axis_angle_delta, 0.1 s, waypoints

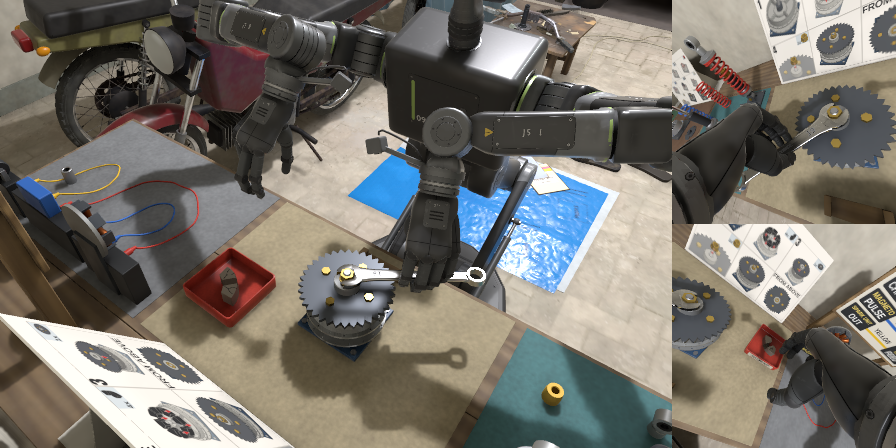R 520 -123 183, 0 0 -100, 100 -1 0, 59, tips 15 10 124, 24 83 125, 6 84 125, -10 40 66, -21 39 59. L 519 152 122, 7 -11 -99, -87 -50 -1, 16, tips 15 -29 124, 21 -60 125, 3 -61 126, -12 -57 122, -28 -59 110. Base. Camera 976 347 713, -57 -42 -70, -59 81 0

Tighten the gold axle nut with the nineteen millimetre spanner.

right position: 0.1 0.0 -0.1; gripper: 5.9; thumb: 0.0 -0.1 0.0; index: 0.0 0.0 0.0; ring: 0.0 0.1 -0.1; little: 0.0 0.0 0.0
left position: 1.5 0.9 -0.6; rotation: -0.09 0.20 -0.98 8.9; gripper: 0.1; thumb: 0.2 -1.3 -0.4; index: 0.0 0.5 -0.2; middle: 0.1 0.3 -0.2; ring: 0.0 0.3 -0.1
base: 0.0 0.0 0.0
